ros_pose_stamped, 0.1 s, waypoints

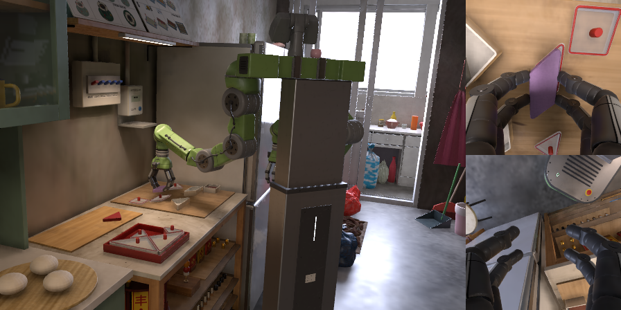R 326 -146 109, 0 0 -100, -46 89 0, 60, tips 18 -38 147, 18 37 147, -18 37 147, -18 -38 147. L 488 381 72, 0 2 -100, 69 73 1, 32, tips 18 24 146, 18 -24 146, -18 -25 146, -18 23 146. Base. Camera -1296 929 616, 87 -45 -20, -45 -89 5
right_pose: {position: {x: 0.3263, y: -0.1458, z: 0.1093}, orientation: {x: -0.234, y: 0.972, z: 0.000, w: 0.000}}
right_gripper: {position: 0.0597}
right_thumb: {thumb_x: 0.0184, thumb_y: -0.0383, thumb_z: 0.1467}
right_index: {index_x: 0.0184, index_y: 0.0374, index_z: 0.1468}
right_middle: {middle_x: -0.0184, middle_y: 0.0374, middle_z: 0.1468}
right_ring: {ring_x: -0.0184, ring_y: -0.0377, ring_z: 0.1468}
left_pose: {position: {x: 0.4882, y: 0.3814, z: 0.0715}, orientation: {x: -0.369, y: -0.930, z: -0.006, w: 0.005}}
left_gripper: {position: 0.0318}
left_thumb: {thumb_x: 0.0183, thumb_y: 0.0238, thumb_z: 0.1462}
left_index: {index_x: 0.0184, index_y: -0.0240, index_z: 0.1461}
left_middle: {middle_x: -0.0184, middle_y: -0.0246, middle_z: 0.1460}
left_ring: {ring_x: -0.0184, ring_y: 0.0234, ring_z: 0.1461}
base: {forward: 0.0000, left: 0.0000, turn_left: 0.000}

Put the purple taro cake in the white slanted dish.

right_pose: {position: {x: 0.3264, y: -0.1459, z: 0.1093}, orientation: {x: -0.234, y: 0.972, z: 0.001, w: 0.001}}
right_gripper: {position: 0.0601}
right_thumb: {thumb_x: 0.0184, thumb_y: -0.0381, thumb_z: 0.1467}
right_index: {index_x: 0.0184, index_y: 0.0378, index_z: 0.1468}
right_middle: {middle_x: -0.0184, middle_y: 0.0378, middle_z: 0.1468}
right_ring: {ring_x: -0.0184, ring_y: -0.0380, ring_z: 0.1468}
left_pose: {position: {x: 0.5045, y: 0.3236, z: 0.0707}, orientation: {x: -0.341, y: -0.940, z: -0.002, w: 0.001}}
left_gripper: {position: 0.0168}
left_thumb: {thumb_x: 0.0183, thumb_y: 0.0127, thumb_z: 0.1427}
left_index: {index_x: 0.0184, index_y: -0.0069, index_z: 0.1407}
left_middle: {middle_x: -0.0184, middle_y: -0.0098, middle_z: 0.1416}
left_ring: {ring_x: -0.0184, ring_y: 0.0084, ring_z: 0.1415}
base: {forward: -0.0004, left: 0.0003, turn_left: 0.000}
